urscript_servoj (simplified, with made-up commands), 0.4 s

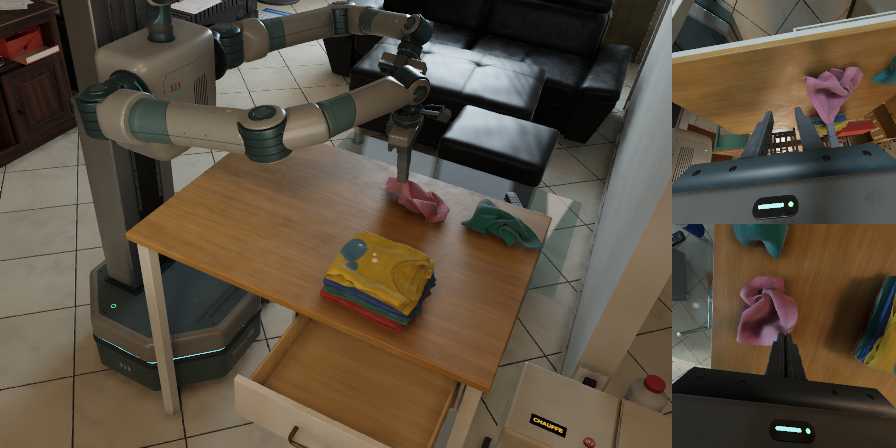R joints 99 1 -83 58 -84 93 -126, 714 81 898, 4 13 -99, 7 -99 -13, 2. L joints 93 68 -80 98 -49 79 -59, 564 309 928, 0 -71 -71, 100 0 0, 40. Torso joints 509. Base. Camera 1074 -1150 1728, -31 72 -62, 89 45 7
right: servoj([1.7224, 0.0232, -1.4497, 1.0087, -1.4677, 1.6188, -2.2067])
right: rq_move(251)
left: servoj([1.6200, 1.1909, -1.3912, 1.7094, -0.8522, 1.3747, -1.0353])
left: rq_move(175)
set_torso([0.509])
set_base([0.000, 0.000, 0.0000])

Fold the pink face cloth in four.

right: servoj([1.7484, 0.1453, -1.3702, 1.1821, -1.4085, 1.5701, -1.8694])
right: rq_move(255)
set_base([0.000, 0.000, -0.0004])
